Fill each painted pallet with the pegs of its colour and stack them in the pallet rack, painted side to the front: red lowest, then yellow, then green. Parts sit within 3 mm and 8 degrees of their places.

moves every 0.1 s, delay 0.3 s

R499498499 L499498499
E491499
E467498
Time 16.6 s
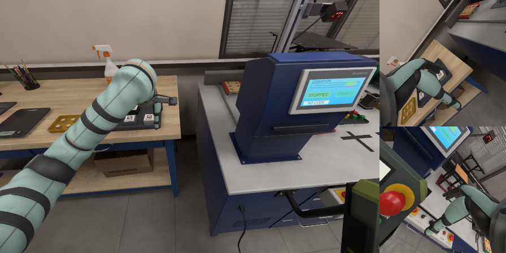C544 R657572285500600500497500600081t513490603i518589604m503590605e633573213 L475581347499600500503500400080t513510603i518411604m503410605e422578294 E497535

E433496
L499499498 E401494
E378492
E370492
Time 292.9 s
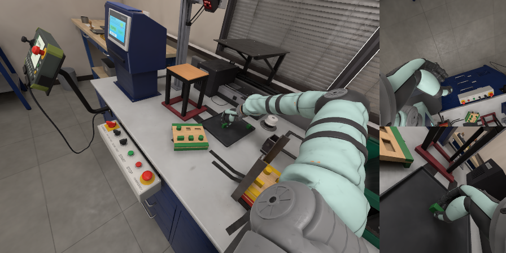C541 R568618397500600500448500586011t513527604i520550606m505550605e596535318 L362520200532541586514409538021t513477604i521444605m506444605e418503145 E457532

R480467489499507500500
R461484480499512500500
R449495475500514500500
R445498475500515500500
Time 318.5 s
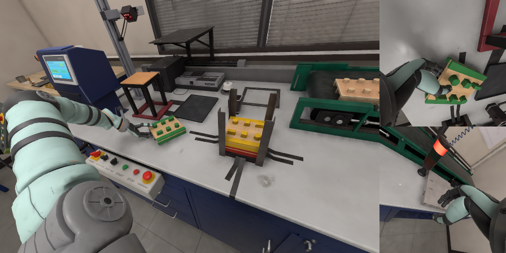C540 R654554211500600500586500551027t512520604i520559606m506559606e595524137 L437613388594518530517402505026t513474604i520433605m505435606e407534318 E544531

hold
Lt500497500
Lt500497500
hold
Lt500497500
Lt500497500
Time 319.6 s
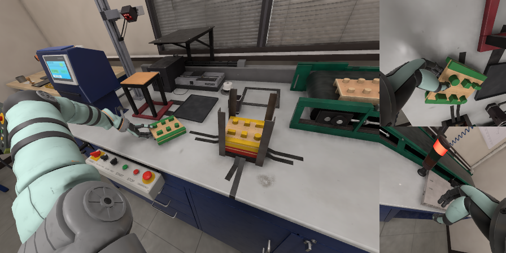C540 R654554211500600500586500551027t512520604i520559606m506559606e595524137 L437613388594518530517402505018t513466604i520433605m505435606e407534318 E544531

Lt504476485i499515497m499516495
Lm499515495
L500497498i499513497m500516495
Lt503480488
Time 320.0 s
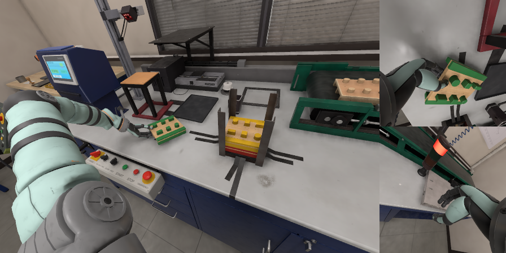C540 R654554211500600500586500551027t512520604i520559606m506559606e595524137 L437613388594518530517402505007t513458601i519438605m505439605e407534318 E544531

L500498499
Lt503479487m499515494
hold
L500493499501500496500
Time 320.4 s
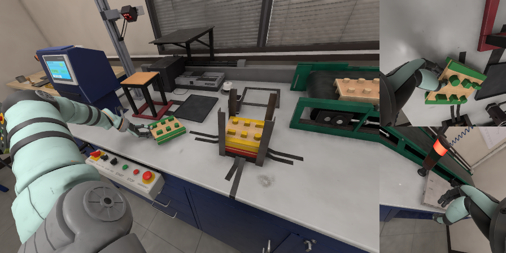C540 R654554211500600500586500551027t512520604i520559606m506559606e595524137 L437613388594518530517402505006t514458601i520439605m506439605e407533318 E544531

L500484499503500490500
L500475498505500486500
L502470498505501485500
L508465497504504487500
L518460495503508491500
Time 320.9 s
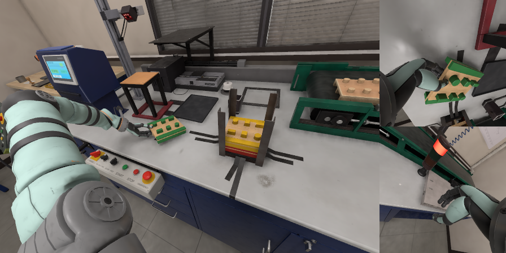C540 R654554211500600500586500551027t512520604i520559606m506559606e594524137 L438610388595511530510401504006t514459602i520439605m505440604e407533318 E544531

L527457494502511494500t502477485m499513496
L533454493501514497500
L536452492500515499500
L536451492500516500500
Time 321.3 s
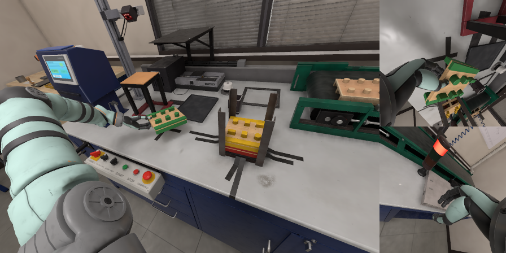C540 R654554211500600500586500551027t512520604i520559606m506559606e595524137 L442595387597492525492400498006t514459602i520440605m505441604e406529315 E544531

L537453492500516499500
L538455492500515499500
L541460492501515499500
L544466491501515499500
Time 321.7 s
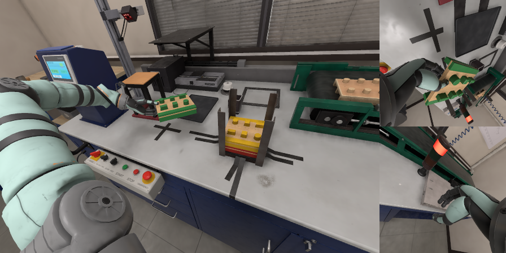C540 R654554211500600500586500551027t512520604i520559606m506559606e594524137 L457575383599490503490400500006t514459602i519440605m505441604e406524313 E544531

L547472490500515499500
L550478489500515500500
L553485489500515499500e524522527
L556490488500515499500
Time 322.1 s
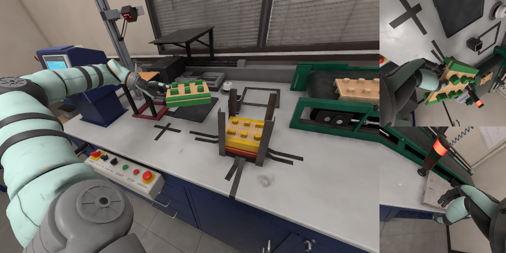C540 R654554211500600500586500551027t512520604i520559606m506559606e594524137 L476558379598490480490401502006t514459602i519440605m505441604e408526316 E544531

L557493487500515499500
L554495487500514499500
L545494489500512499500
L533492492500509499500
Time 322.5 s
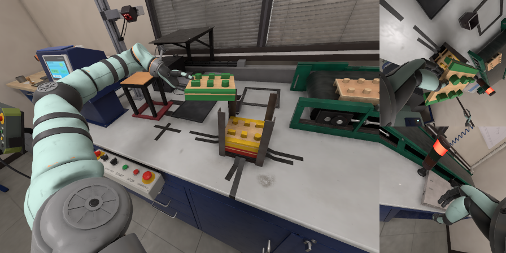C540 R654554211500600500586500551027t512520604i520559606m506559606e594524137 L499551373590490458491400504006t514459602i519440605m505441604e419535328 E544531

L519492495500506499500
L506495497
hold
hold
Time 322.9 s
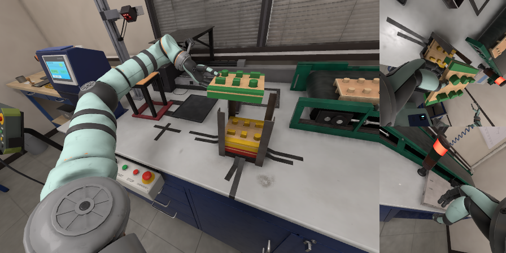C540 R653555211500600500586500551027t512520604i520559606m506559606e594524136 L519549368581490441492400506006t514459602i519440605m505441604e435541336 E544531

L499498499499500499500t501476485m500512496
hold
hold
hold
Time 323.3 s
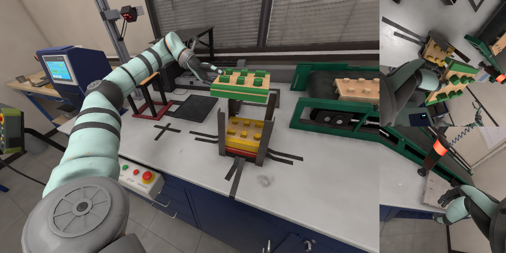C540 R653554211500600500586500551027t512520604i520559606m506559606e594524136 L521549368579490440492400506006t514459602i519440605m505441604e438541337 E544531

hold
L498499499
hold
hold
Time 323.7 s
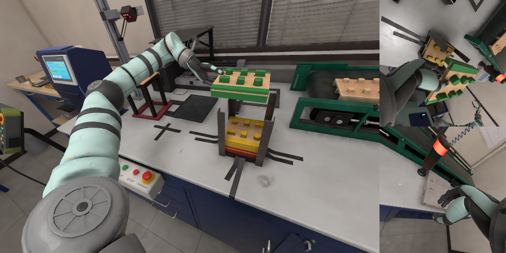C540 R653554211500600500586500551027t512520604i520559606m506559606e594524136 L521549368579489440492401507006t513459602i519440605m505441604e438541337 E544531

L499498498
hold
B500500499
B501501492
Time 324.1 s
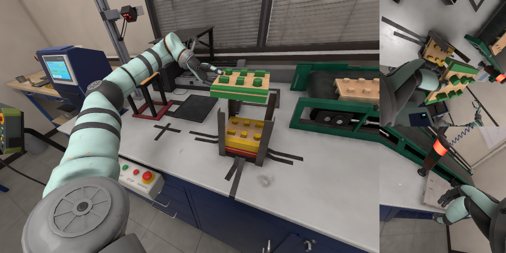C540 R653554211500600500586500551027t512520604i520559606m506559606e594524136 L521549368579489440492401507006t513459602i519440605m505441604e438541337 E544531

B502502482
B502502480
hold
hold
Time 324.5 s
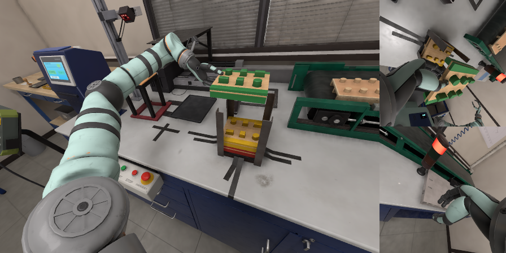C540 R653554211500600500586500551027t512520604i520559606m506559606e595524137 L520549368579489440492401506006t513459602i519440605m505441604e436541337 E544531

hold
L498507498500500498500
L499517499501501496500
L500521500501501495500
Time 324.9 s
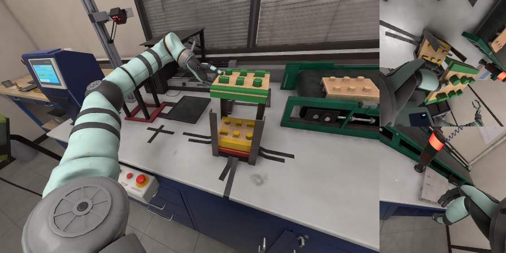C540 R653554211500600500586500551027t512520604i520559606m506559606e594524136 L520549368579490440492401507006t513459602i519440605m505441604e437541337 E544531

L500521499501501496500
L499520499
L499521499500500499500
L499526498
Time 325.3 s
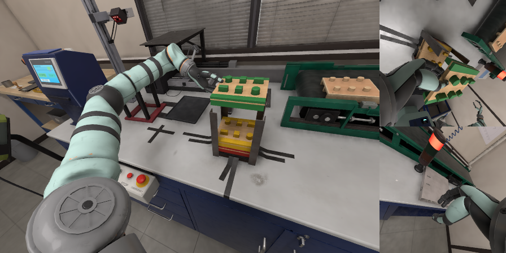C540 R653555211500600500586500551027t512520604i520559606m506559606e594524136 L520557368578486439487401505006t513459602i519440605m505441604e436544337 E544531

L499532498
L499539499
L499542499
L499535499
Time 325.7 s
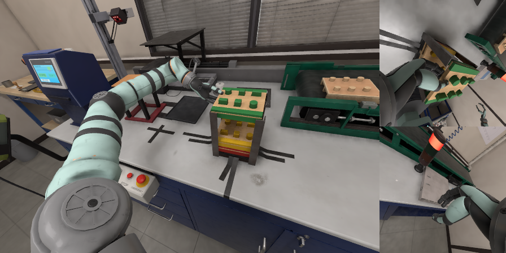C540 R653554211500600500586500551027t512520604i520559606m506559606e594524136 L520568368577486438486401505006t513459602i519440605m505441604e435549337 E544531

L499524498
L500511498
L500502498
hold
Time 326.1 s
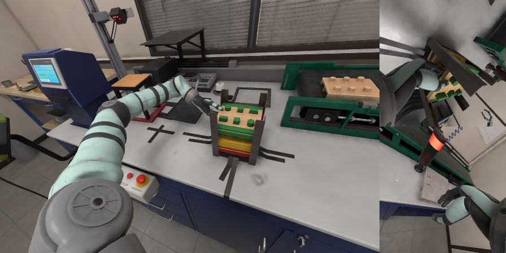C540 R653554211500600500586500551027t512520604i520559606m506559606e594524136 L520585368577486438486401505007t513459602i519440605m505440604e436556337 E544531

hold
hold
hold
hold
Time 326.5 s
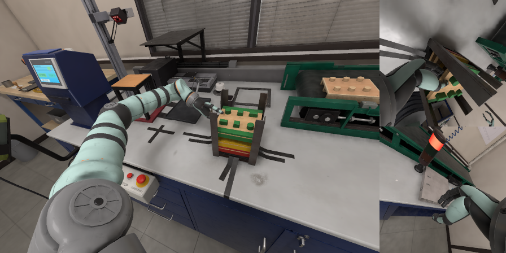C540 R653554211500600500586500551027t512520604i520559606m506559606e594524136 L520588368578486438486401505007t513459602i519440605m505440604e436558337 E544531

L500497499
hold
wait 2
L500499499501499506500
L500500498503498512500
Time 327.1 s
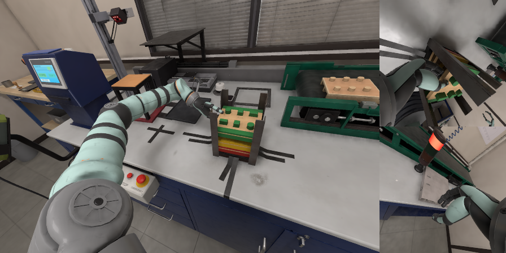C540 R653554211500600500586500551027t512520604i520559606m506559606e594524136 L521587368578486438486401505007t513459602i519440605m505440604e436558337 E544531

L501501497506499514500
L502502496509500514500
L502502497510500513500t503476484m501512497
L501501498508500510500
